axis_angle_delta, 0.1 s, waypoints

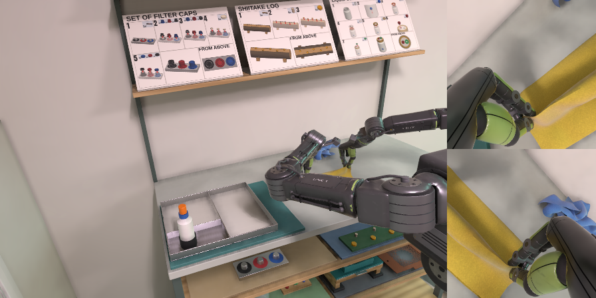R 605 -98 73, -4 0 -100, 97 22 -4, 0, tips 15 36 124, 24 47 124, 7 48 126, -10 43 56, -22 42 51. L 605 112 74, -3 1 -100, -100 8 3, 0, tips 15 -37 124, 25 -47 125, 6 -46 124, -10 -43 56, -22 -42 51. Base. Camera -330 694 699, 88 -23 -41, -28 -95 -9

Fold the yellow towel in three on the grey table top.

right position: 1.8 -0.1 -1.5; rotation: -0.15 -0.99 -0.04 2.3; gripper: 0.0; thumb: 0.4 3.4 -1.7; index: -0.5 -1.4 -0.8; middle: -0.3 -1.7 -1.1; ring: -0.1 0.0 0.0; little: 0.1 -0.1 0.1
left position: 1.8 0.1 -1.6; rotation: 0.12 -0.99 0.02 1.8; thumb: 0.5 -3.6 -1.8; index: -0.7 1.6 -0.8; middle: -0.2 1.5 -0.9; ring: 0.0 0.1 0.0; little: 0.1 0.1 0.0
base: 0.0 0.0 0.0
